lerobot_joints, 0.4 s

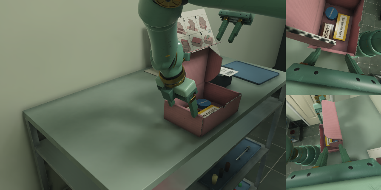R joints 90 45 -85 101 132 -71 -23, 480 -88 1065, -2 64 -76, 100 3 0, 35. L joints 111 41 -141 104 -66 34 113, 444 179 902, 0 -43 -90, -100 2 0, 79. Torso joints 358. Base. Camera 42 743 1290, 64 -62 -45, -70 -72 1
{"right_j1.pos": 90.2, "right_j2.pos": 44.9, "right_j3.pos": -84.5, "right_j4.pos": 100.5, "right_j5.pos": 132.0, "right_j6.pos": -71.3, "right_j7.pos": -23.2, "right_grip.pos": 32, "left_j1.pos": 111.3, "left_j2.pos": 40.9, "left_j3.pos": -141.0, "left_j4.pos": 103.7, "left_j5.pos": -66.0, "left_j6.pos": 34.4, "left_j7.pos": 112.8, "left_grip.pos": 72, "t1.pos": 357.6, "forward.pos": 0.0, "left.pos": 0.0, "turn_left.pos": 0.0}

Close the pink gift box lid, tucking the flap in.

{"right_j1.pos": 103.4, "right_j2.pos": 29.6, "right_j3.pos": -90.5, "right_j4.pos": 91.4, "right_j5.pos": 133.4, "right_j6.pos": -81.1, "right_j7.pos": -6.9, "right_grip.pos": 43, "left_j1.pos": 110.2, "left_j2.pos": 39.9, "left_j3.pos": -141.3, "left_j4.pos": 102.7, "left_j5.pos": -66.2, "left_j6.pos": 34.0, "left_j7.pos": 113.0, "left_grip.pos": 72, "t1.pos": 358.4, "forward.pos": 0.0, "left.pos": 0.0, "turn_left.pos": 0.0}
